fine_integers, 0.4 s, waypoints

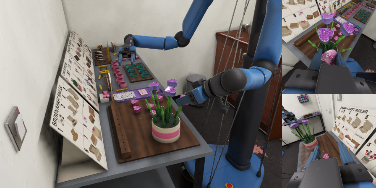R 593 -235 260, 42 86 -29, 90 -44 0, 57. L 503 213 235, 31 -74 -60, -92 -38 -1, 42. Base. Camera 899 829 660, -30 -83 -48, -93 37 -6
59275,-23488,26029,-17971,-11169,-13310,5694,50256,21338,23474,20269,-13565,10223,4174,0,0,0

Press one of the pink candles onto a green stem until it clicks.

59348,-23496,25986,-17974,-11163,-13301,5694,50321,21280,23286,20286,-13538,10215,5798,-3,-5,-2
